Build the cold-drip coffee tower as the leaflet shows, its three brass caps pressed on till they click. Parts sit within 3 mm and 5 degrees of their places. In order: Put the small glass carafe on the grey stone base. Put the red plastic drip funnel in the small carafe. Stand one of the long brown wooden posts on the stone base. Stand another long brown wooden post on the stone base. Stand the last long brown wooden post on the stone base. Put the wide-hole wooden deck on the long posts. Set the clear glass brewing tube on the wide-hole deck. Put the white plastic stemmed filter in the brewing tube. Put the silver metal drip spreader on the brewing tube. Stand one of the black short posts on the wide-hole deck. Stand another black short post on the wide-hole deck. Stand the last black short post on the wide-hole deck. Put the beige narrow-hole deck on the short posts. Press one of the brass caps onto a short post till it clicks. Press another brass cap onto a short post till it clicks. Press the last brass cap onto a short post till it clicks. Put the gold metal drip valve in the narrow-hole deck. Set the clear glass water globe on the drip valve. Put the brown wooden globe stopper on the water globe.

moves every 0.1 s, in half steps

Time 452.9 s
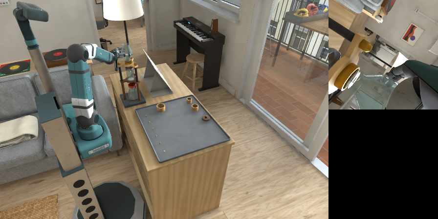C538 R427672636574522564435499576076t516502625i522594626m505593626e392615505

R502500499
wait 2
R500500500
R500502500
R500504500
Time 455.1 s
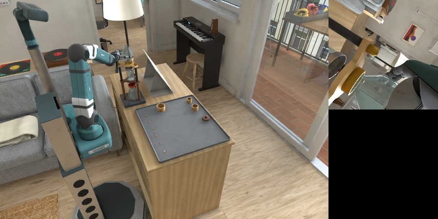C538 R427675636574522564435499576081t516499624i522596626m505594626e392615506

Rt499494500i500505500m500507500
Rt499494500i499505500
Ri499503500
Rt500499500i499500500
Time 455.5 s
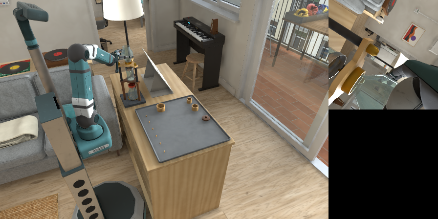C538 R427675636574522564435499576093t515493624i521601626m504600626e392615506

Rt500495499i500504499m500506500
hold
hold
Ri500502499
hold
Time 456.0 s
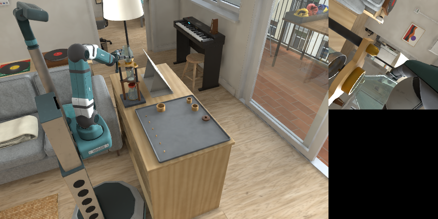C538 R427675636574522564435499576096t515488623i521605624m504606626e392615506

hold
hold
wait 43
R499500498
R497500495
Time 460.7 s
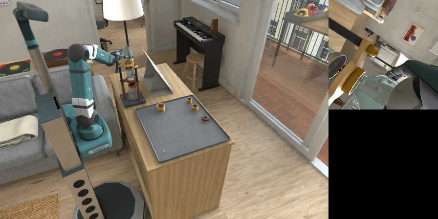C538 R426675636574523564435499576096t515488623i521606624m504606626e392615506

R491498491
R486496488500498500500
R481494484500498500500
R478492479500496500500
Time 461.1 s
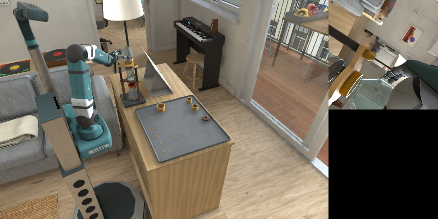C538 R423675633573523565434499575096t515488623i521606624m504606626e392614504

R472490473500496500500
R469488470500494500500
R465488468500494500500
R465488468500494500500
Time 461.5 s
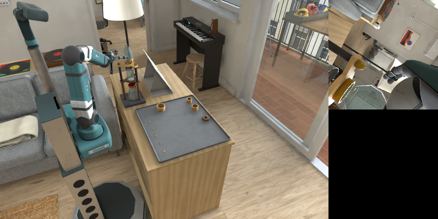C538 R417672627570522568431499572096t515488623i521606624m504606626e390613496

R469488470500494500500
R472490473
R476494480500496500500
R484496487500496500500
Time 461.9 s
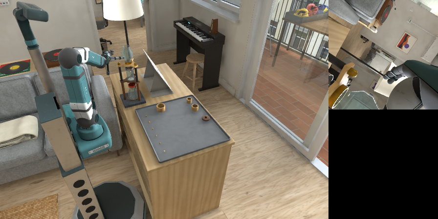C538 R411670622568522570428499570096t515488623i521606624m504606626e389613489

R490498492
hold
hold
hold
R506502491500502503500
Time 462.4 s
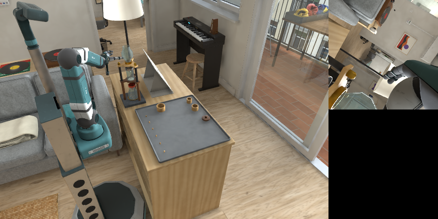C538 R410670621567522571428499569096t515488623i521606624m504606626e388613488

R513504481499504506500
R523506470496508508500
R530508459494510509500
R538508449495512511500
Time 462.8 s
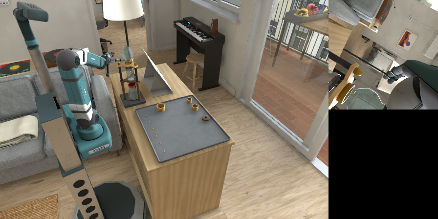C538 R414672615569527567431497572096t515488623i521606624m504606626e388613483

R544508445498516514500m500499499
R550512443495518518500
R553516443494520519500t500502501i500498501m500498500
R555518449494520519500
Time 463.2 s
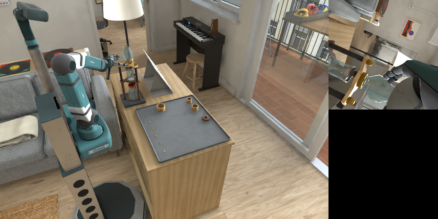C538 R423675604573537557441492580096t515488623i521606624m504605625e385613474

R557520456495522518500t500504501i500495501
R557522463495522521500t500508502i500493502m500498500
R556524468495522521500t500504501i500496501m500495500
R555524474497522519500t500504501i500497501m500499500
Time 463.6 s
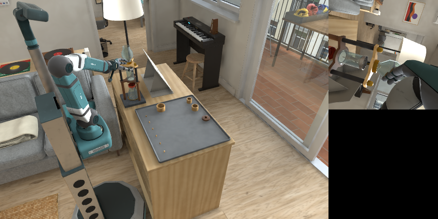C538 R434679595574549545455487588091t515495625i521599626m504602625e383614473

R556526475498522521500t500509502i500494501m500497500
R554524477498522521500t500501499i500498499m500496500
R553526475498522521500i500499499
R554528472499524520500t500497498i500500499m500495500
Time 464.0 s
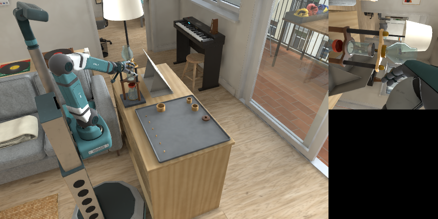C538 R445685590572561532472483594083t515499625i521596626m504598625e383613476

R555528471499524520500t500501499i500497500m500495500
R557528473499524520500t500503500i500498500m500499500
R556526475501524519500t500510501i500494500m500497500
R556526475501524519500t500504500i500499500m500499500
